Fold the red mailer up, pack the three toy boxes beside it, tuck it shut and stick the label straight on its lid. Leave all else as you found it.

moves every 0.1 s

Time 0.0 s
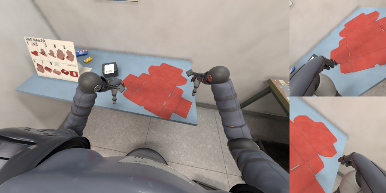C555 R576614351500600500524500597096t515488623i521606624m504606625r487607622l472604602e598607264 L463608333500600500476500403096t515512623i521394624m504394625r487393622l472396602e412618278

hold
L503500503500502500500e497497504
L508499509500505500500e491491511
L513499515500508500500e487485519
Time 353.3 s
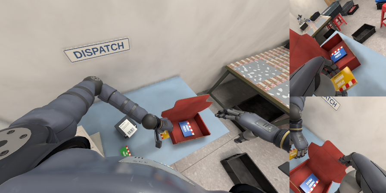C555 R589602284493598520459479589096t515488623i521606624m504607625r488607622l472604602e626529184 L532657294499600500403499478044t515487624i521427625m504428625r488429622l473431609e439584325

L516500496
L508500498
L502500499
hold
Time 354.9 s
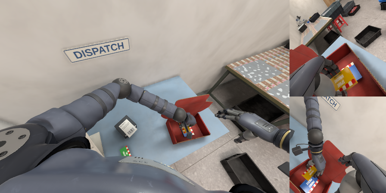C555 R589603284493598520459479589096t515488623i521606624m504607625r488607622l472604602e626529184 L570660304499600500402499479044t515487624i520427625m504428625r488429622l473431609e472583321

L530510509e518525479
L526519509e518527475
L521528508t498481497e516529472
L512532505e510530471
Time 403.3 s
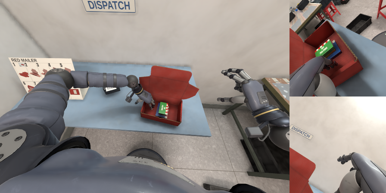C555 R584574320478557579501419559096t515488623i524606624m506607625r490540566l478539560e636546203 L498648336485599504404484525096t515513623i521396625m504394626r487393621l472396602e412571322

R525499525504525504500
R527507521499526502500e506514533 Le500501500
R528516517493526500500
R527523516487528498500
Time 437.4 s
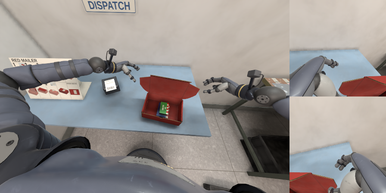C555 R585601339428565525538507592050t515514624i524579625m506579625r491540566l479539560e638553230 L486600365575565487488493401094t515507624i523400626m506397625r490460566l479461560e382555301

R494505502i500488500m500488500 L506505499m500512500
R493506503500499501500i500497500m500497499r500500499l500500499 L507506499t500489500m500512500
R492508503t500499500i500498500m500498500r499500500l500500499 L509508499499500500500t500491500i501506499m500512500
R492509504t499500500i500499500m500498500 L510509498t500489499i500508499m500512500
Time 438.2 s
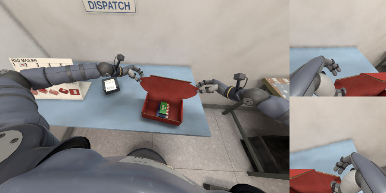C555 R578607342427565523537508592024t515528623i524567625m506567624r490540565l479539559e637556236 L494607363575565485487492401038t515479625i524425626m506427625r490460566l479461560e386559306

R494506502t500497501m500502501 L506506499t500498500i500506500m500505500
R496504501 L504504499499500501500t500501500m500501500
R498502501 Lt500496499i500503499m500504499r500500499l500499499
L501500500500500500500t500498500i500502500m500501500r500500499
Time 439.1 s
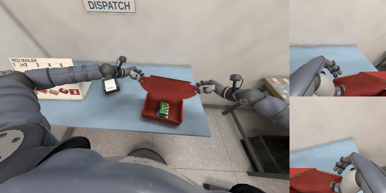C555 R577609342427565523536508593025t515527624i524567625m506566625r490540566l478539560e637558238 L495608363574565485487492401024t515473624i524434625m506433625r490460566l478460559e387560307

Rt500504500i500496500m500495500 Lt500496500i500505500m500504500
Rt500504500i500496500m500495500 Lt500497500i500505500m500504500
Rt500504500i500496500m500495500 Lt500497500i500505500m500504500
Rt500504500i500495500m500495500 Lt500497500i500505500m500504500
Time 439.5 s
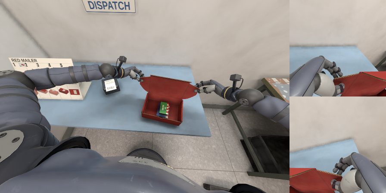C555 R577609342427565523536508593014t515532624i524562625m506560625r490540566l478539560e637557238 L495608363574565485487492401015t515469624i524439625m506438625r490460566l478460559e387560307

Rt500504500i500495500m500495500 Lt500497500i500505500m500504500
Rt499504500i500495500m500494500 Lt500497500i500505500m500504500
Rt499504500i499495500m500494500 Lt499496500i500505500m500504500
Rt500504500i499495500m500495500 Li500506500m500504500
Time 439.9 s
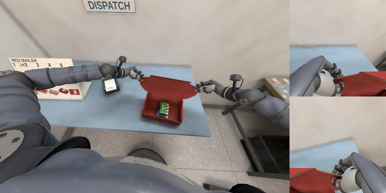C555 R577609342427565523537508593004t515537624i524556625m506554626r490540566l478539560e637557238 L495608363574565485487492401006t515465624i524445626m506443625r490460566l478460559e387560307

Rt500505500i500495500m500499499 Lt500496500m500504500
Rt500502500i500499500m500498499 Lt500496500m500504500
Rt501511496i499496498m499493496r500500499l501500499 Lt500496500m500504500
Rt502521491i498492496m499487494r500500497l501500497 Lt501491497i498506498m500503498r500500499
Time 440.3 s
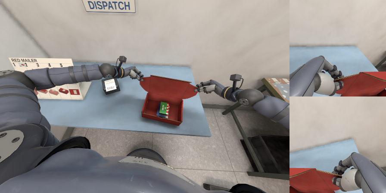C555 R577609342427565523536508593000t515539624i523552625m506553626r490540565l479539559e637557238 L495608363574565485487492401000t515463625i524448626m506447626r490460566l478460559e387560307

Rt504527486i497488494m498484491 Lt502481492i497511495m500508495r500500497l500500498
Rt504526488r500500497 Lt503473487i496515493m499512492l501500497
Rt503526488m497484492r500500497l501501497 Lr500500497
Li495515494r500500497l501499498
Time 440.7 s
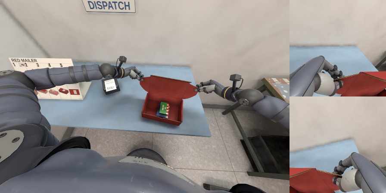C555 R576609342427565523536508593000t515540624i523551624m507552626r490540561l479540556e637558238 L495608363574565485487491401000t515461624i526450625m506447624r490460563l479460556e387561307

Rr500500497 Lr500500497l501499498
Rr500500497l500500498 Lr500500497l500500498
Lt504474488i496516493r500500497l500500498
R500500499499501500500i498490496m499485491r500501497l500500498
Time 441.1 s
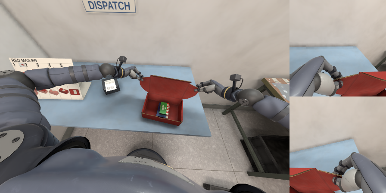C555 R576609342427565523537508593000t514539624i523551624m506552626r491540558l479540553e637558238 L495608363575565485487492401000t514461624i520449626m505447624r490460560l479460554e387561307

R499500497499506499500 L499500498500495501500m500512494r500499497l500499498
R499500495499511499500 L499501496500488502500
R498499494500515499500r499501499l500501499 L498501494500484502500
R497499495500517499500 L499500494501483501500r500499499l500499498
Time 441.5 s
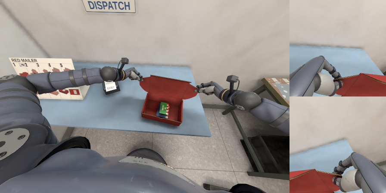C555 R576609341433566534552508585000t515539624i523551624m508552626r490541557l479541552e637560236 L495608362575567498504492400000t514461624i519450626m508448624r490459557l478459552e387564306

R497499496500519499500 L499500494501481501500
R497499496500520498500i498491496m496484491r500502499l500501499 L500500494500480501500e508512505
R496499495500520498500e497509510 L500500494500480502500m497512493r499499499
R496499495500519499500t505527488m496482490 L501500493501481502500
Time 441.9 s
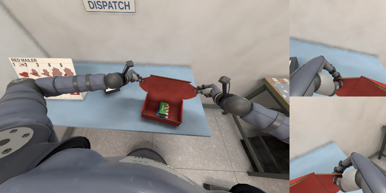C555 R575608339448568551574507567000t514540624i523551624m509553627r490543556l478542551e636565238 L495608360571568519532493406000t513461624i519450625m509448624r490458556l478458551e390570307

R496499494500517499500 L501500492501483501500
R495500493500515499500 L502500491500485501500
R494499493500514499500t506526488i498492496m497480488 L502500491500485501500
R493499493499514499500 L502499491501485501500
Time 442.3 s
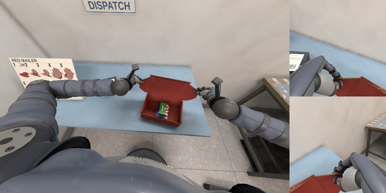C555 R574608337461568562587505549000t513541624i524551624m507555627r490543556l478542551e633570244 L495608357564568535553495415000t513461624i519450625m508448625r489458556l478458551e397575311

R493499494499513499500 L502500491501487501500i500516493m496513492r500499500
R493499495500511499500 L503500492500490501500
R492500494500510499500 L504500491500491501500i499515494m496515492
R491500493500509500500t508525489m498478487e490509519 L505499490501490501500i497510496m496515491
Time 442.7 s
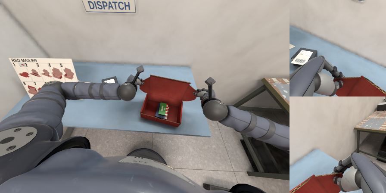C555 R572608334473569567594504533000t512541623i524551624m507555627r490543556l478542551e629575251 L495608354556569546566496425000t514461624i527451625m507447625r490457556l478458551e405580314

R490500494500509500500 L507500490501490501500i496507497e524509510
R490500496500509499500 L508500491500491501500m499514492
R490501497499509500500 L508501493500492501500t507474488i496510496m501513493
R490502498499507501500 L507501494499493500500t507475489i496512495
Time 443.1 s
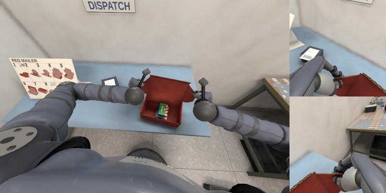C555 R569608332483569571598503520000t513541624i524551624m506554627r490543556l478542551e624579259 L497608351549569554576497435000t515459623i525448626m509447625r490457556l478458551e414585318

R493501499499504500500 L505500496t505476489m496516491
L503500498500499500500
hold
Lm499514492
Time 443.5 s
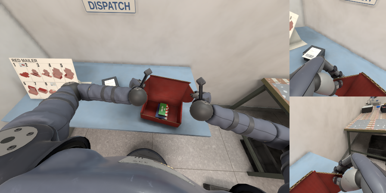C555 R568608332485569571598503518000t513541624i524552624m506553627r490543556l478542551e622581262 L498607350547569555578497437000t514460623i526449626m505447625r490457556l478458551e417586318

Rt508525488m499480487
Lt507475489m501512494e501514493
Lt507475488m504509495e503528485
L502501500e505534480
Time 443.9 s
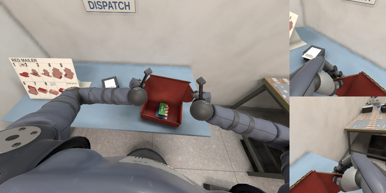C555 R568607332485569571598503518000t514540624i524552624m506553626r490543556l478542551e622581262 L498607350547569555577497437000t515460623i526449626m504447625r490457556l478458551e418591315

L502501500i494514494m501512493e507534477
L502501500500501500500e509533475
R499501501 Le511533474
Le513532472
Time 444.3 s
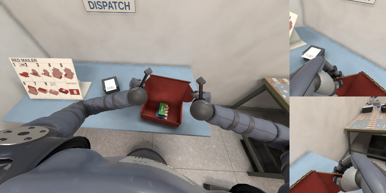C555 R568607332485569571598503518000t514540624i524552624m506553626r490543556l478542551e622581262 L498607350548569554577497437000t515459623i525448626m504446625r490457556l478458551e421605306

Lt505477489i494516493e516531471
Le518529469
Le521528467
Li498518492e524526466
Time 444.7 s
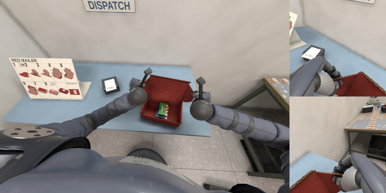C555 R568608332485569571598503518000t514540624i524552624m506553626r490543556l478542551e622581262 L498607350548569554577496436000t514459623i520448626m503447625r490457556l478458551e429617293

Le525523466
Re497510495 Le519515476
Re493523490 Li495515493
Re490530487
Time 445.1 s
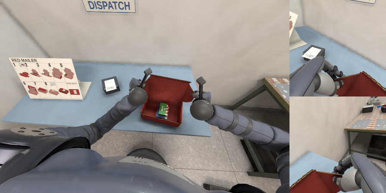C555 R568608332485569570598503518000t514540624i524552624m506553626r490543556l478542551e621585260 L498607350548569554577497437000t516461624i528450626m504448624r490457556l478458551e436624283

Re487532486 Lt503475489i492512495
Re485532486
Rt508525488m498480486e482532486 Li492514494
Re480532485 L501500500i495517492
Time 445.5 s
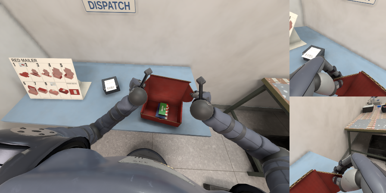C555 R568608332484569570598503519000t515540624i524552624m506553626r490543556l478542551e615598254 L498607350548569554577497436000t515459623i522448626m503447625r490457556l478458551e436624283

Re477532485
Re474531485
R499500500e472530485 Lt502476489i493515493
Re469529486
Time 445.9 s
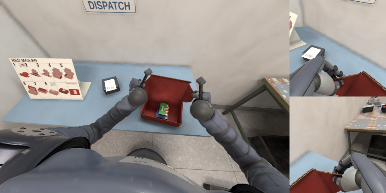C555 R568608332484569570598503519000t515540624i524552624m507553625r490543556l478542551e605611248 L498608350548569554577497436000t516460624i527450626m504447624r490457556l478458551e436624283

Re466528486
R499500500501500500500e462527486
Re459525486
R499500500500500501500e466518490 L501499499500500499500
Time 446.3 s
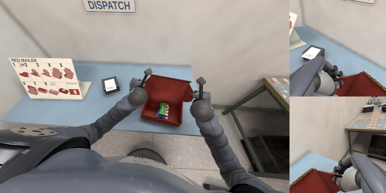C555 R568608332484569570598504519000t515540624i524552624m507553625r490543556l478542551e590622242 L498607350548569554577497436000t516460624i527450626m504447624r490457556l478458551e436624283

R497500499500500502500 L501499497499501498500i492516493
R495500497500500503500 L502500495498501497500
R493500496500500505500 L504501494498501496500
R492501496501501506500 L505501493498500495500
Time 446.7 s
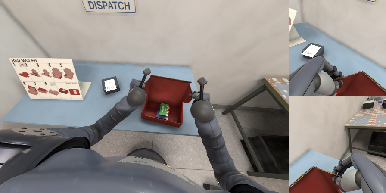C555 R566608331480568571598509519000t516540624i524552625m506552625r490543556l478542551e584624240 L499607348552568552576491436000t515460624i525449626m504447624r490457556l478458551e437624282

R490501496502503506500 L505501493498498494500i494518492m502512494
R489500496502506506500 L506501493498494494500
R489501496502509507500t506526488m498482489 L507502493499492493500
R488501497502510507500 L508502493499491493500m497510495
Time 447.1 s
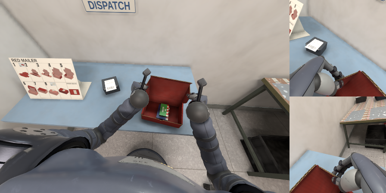C555 R562608329482564575598517508000t516539624i524552624m506552624r490543556l478542551e578626240 L501608345553564556581483443000t516461624i525449626m509448624r490457556l478458551e441626278

R488502498502510506500 L507502493499491494500
R489502500502509505500 L507502495500491495500
R490502500502507505500 L506502496500493495500
R490502500503506505500t505528487i497492497 L506503496500494495500
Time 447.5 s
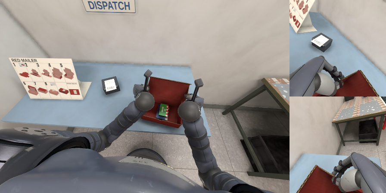C555 R559608329489561579597523496000t516538624i524552624m506552625r490543556l478542551e569628241 L503608344550560562586476454000t515462624i525449626m506448624r490457556l478458551e448627275

R491502500503505505500 L506503497500495496500
R492501500502503504500 L505502498500497497500
hold
hold
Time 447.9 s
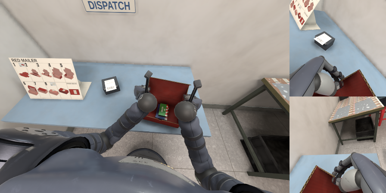C555 R558608329492559581596526491000t516538624i523552625m506553625r490543556l478542551e566629241 L504608343549558565587474459000t515462624i525449626m506448624r490457556l478458551e450628273

hold
R497501499500498501500t505526488i499492497m498482490 L503502496500501500500t503475489i494516493m499509496
R497502496500498500500t504525489i499493497m498483491e505501495 L503503493500500500500t502476490m499508496e498501499
R496504493504499499500t504524490 L502504491504500500500t502477490i494515493
R495505491507499498500t503523490i498494497 L500506490507501499500m499507497
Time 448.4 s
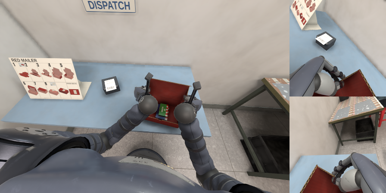C555 R558609327493557582597524491000t517539624i524552625m508553625r490543556l478542551e567629238 L504609341547557567588475459000t517463624i527450626m506448624r490457556l478458551e449628272

R494507489509499497500i498494498 L499508488510501499500t500477491
R495507489511500496500t502522491 L498509488511500499500t502478491m500507497
R495509489513499496500i499495498 L498511487512500498500i498515493
R495511488513498497500e518497467 L497513486513501497500t502479491
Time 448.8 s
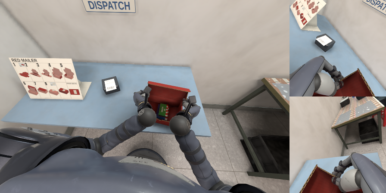C555 R557612322497545589598519493000t517539624i523552625m508553625r490543556l478542551e571629226 L502611337548544576588480457000t515462624i523449626m506448625r490457556l478458551e440629265

R495513488513498497500m497484491 L497514486513502497500i496515494m500506497
R495514489512498498500 L498512488511502497500
R496513490507498499500 L499512490507502497500
R497512492503498500500 L500512492e485497495
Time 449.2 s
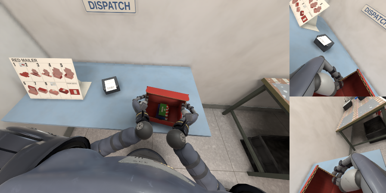C555 R556616318498530595599516497000t515539624i523552624m506553625r490543556l478542551e577628215 L501615332550530581586483453000t515462624i519449626m507448625r490457556l478458551e430629259

R498508496501498501500 L500508495
hold
hold
hold
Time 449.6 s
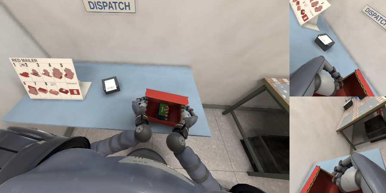C555 R555617316497529596599517498000t515539624i523552624m506553625r490543556l478542551e578627213 L501617331551529581586483452000t514462624i519449626m507448624r490457556l478458551e428628258

R498506499 L501506498500502500500
R497509497500498501500 L500510495t501479491i501514494
R497512495 L500512493500502500500
R498512495500498501500 L500512493500502499500
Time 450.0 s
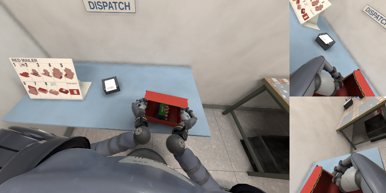C555 R555620315496528596599517499000t515539624i523552624m506553625r490543556l478542551e579626210 L500619329552528581586483451000t515463624i522450626m507448624r490457556l478458551e426628257

R498513495500497501500 L499513494500503499500i498512495
R498513495e510496493 L499513494500503500500
R498513495500498500500 L500513495
R499511496500498500500t502522491i499496499m499484491 L500512497500502500500
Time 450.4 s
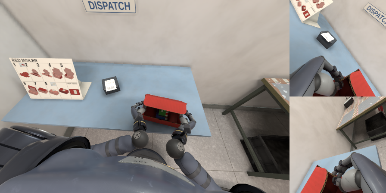C555 R554624312494527596599517501000t515539624i524552624m505553625r490543556l478542551e582625207 L499624326554527580584482449000t515462624i523449626m507448625r490457556l478458551e422627254

R499511497 L500511497
R498510497500498501500 L501510498500502501500
R498508498 L501509499
R498505499499498500500 L501507499
